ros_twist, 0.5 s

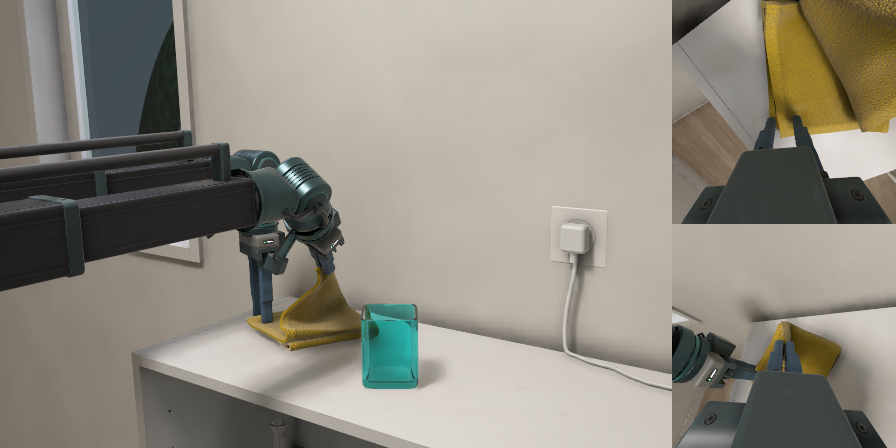R 712 572 1064, 19 76 -62, 68 -56 -47, 3. L 610 630 974, 0 0 -100, 37 -93 0, 25. Camera 606 -622 1362, 10 98 -19, 99 -11 -3

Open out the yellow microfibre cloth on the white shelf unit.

right_twist: {linear: {x: 0.000, y: 0.000, z: 0.000}, angular: {x: 0.00, y: 0.00, z: 0.00}}
right_gripper: {position: 0.000}
left_twist: {linear: {x: 0.001, y: 0.000, z: -0.001}, angular: {x: 0.00, y: 0.01, z: 0.00}}
left_gripper: {position: 0.000}
